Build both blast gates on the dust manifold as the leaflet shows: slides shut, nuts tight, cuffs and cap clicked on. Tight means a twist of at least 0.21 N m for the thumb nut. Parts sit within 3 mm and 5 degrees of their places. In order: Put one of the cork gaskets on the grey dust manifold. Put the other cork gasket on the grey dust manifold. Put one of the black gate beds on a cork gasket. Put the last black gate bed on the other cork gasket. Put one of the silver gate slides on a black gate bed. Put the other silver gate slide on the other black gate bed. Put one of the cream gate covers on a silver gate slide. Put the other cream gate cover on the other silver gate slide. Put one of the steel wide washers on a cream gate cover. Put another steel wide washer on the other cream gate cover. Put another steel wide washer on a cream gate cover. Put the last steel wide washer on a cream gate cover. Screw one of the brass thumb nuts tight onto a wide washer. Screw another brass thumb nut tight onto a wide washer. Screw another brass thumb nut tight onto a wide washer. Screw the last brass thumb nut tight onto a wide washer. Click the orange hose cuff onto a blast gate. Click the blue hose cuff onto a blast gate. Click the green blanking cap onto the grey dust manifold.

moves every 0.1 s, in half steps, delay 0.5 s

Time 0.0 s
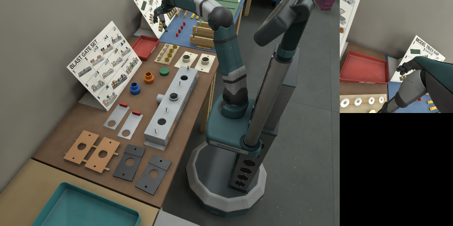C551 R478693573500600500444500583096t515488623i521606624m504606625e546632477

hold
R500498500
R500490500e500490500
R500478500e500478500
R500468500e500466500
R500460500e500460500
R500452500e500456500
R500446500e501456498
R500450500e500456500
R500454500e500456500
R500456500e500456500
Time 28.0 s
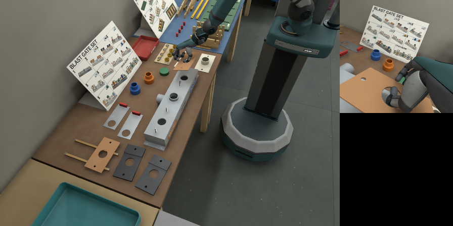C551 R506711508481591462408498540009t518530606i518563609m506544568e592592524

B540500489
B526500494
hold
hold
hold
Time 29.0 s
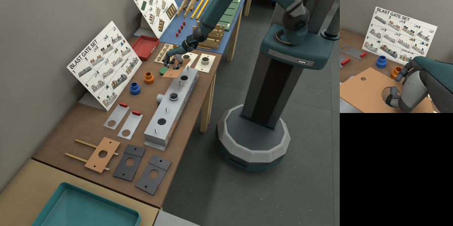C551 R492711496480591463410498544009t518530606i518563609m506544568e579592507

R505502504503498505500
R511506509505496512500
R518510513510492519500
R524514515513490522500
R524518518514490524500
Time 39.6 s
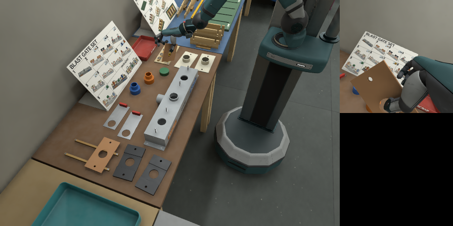C551 R482689509458588478414469541022t517521607i517573608m506544575e585584507

B506500501
hold
B501500500
B501500500
B502500500
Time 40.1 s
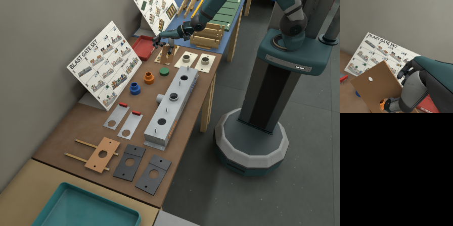C551 R479689505458588478414469541022t517521607i517573608m506544575e582584503

B503500501
B505500501
B506500501
B508500500
B509500500
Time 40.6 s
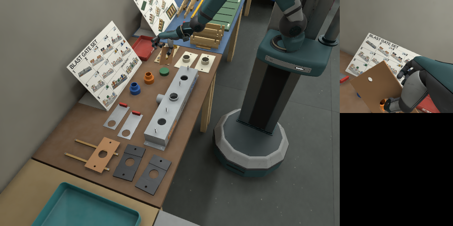C551 R478689503458588478414469541022t517521607i517573608m506544575e582584502

B510500500
B510500501
B510500501
B510500501
B510500500
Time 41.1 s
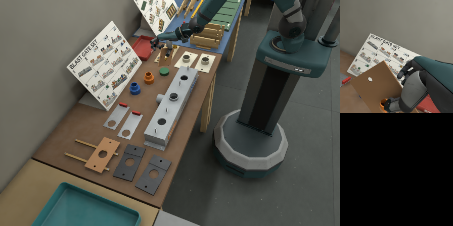C551 R477689500458588478414469541022t517521607i517573608m506544575e580584499

B510500500
B509500500
B508500501
B507500501
B505500501
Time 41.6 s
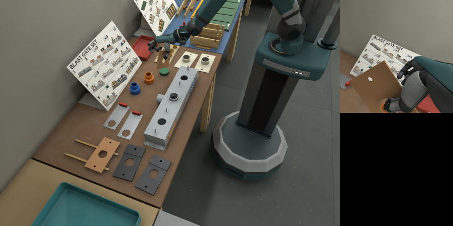C551 R474689495458588478414469540022t517521607i517573608m506544575e577584494

B503500500
hold
B501500500
B502500500
B504500501
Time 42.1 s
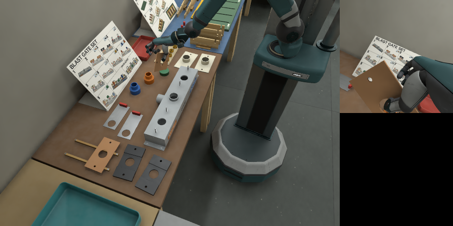C551 R472689491458588478414469540022t517521607i517573608m506544575e575584490

B505500501
B506500501
B507500500
B509500500
B510500500
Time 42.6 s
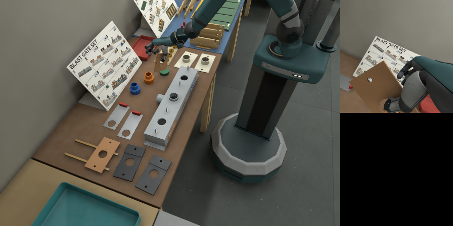C551 R471689490458588478414469540022t517521607i517573608m506544575e574584489

B510500501
B510500501
B511500501
B511500500
B510500500
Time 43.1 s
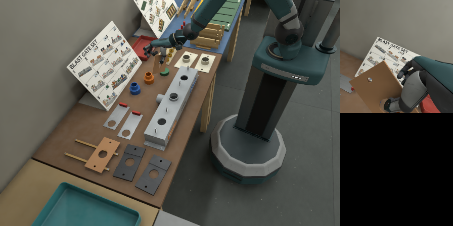C551 R469689487458588478414469540022t517521607i517573608m506544575e572584486

B508500500
B507500501
B507500501
B505500501
B503500500
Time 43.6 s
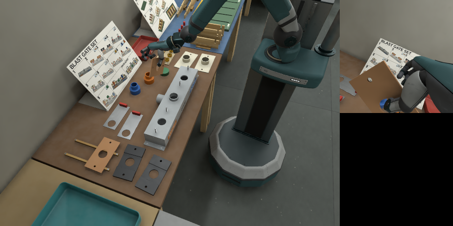C551 R466689481458588477414469540022t517521607i517573608m506544575e569584481

hold
B501500500
B502500500
B504500500
B505500501
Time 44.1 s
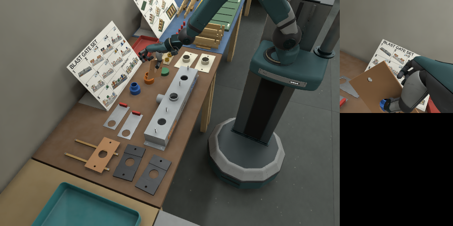C551 R465689478458588477413469540022t517521607i517573608m506544575e568584478

B507500501
B508500501
B509500500
B509500500
B510500501
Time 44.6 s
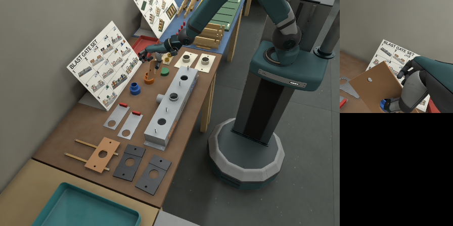C551 R464689477458588477413469540022t517521607i517573608m506544575e567584477

B511500501
B511500501
B510500500
B509500500
B509500501
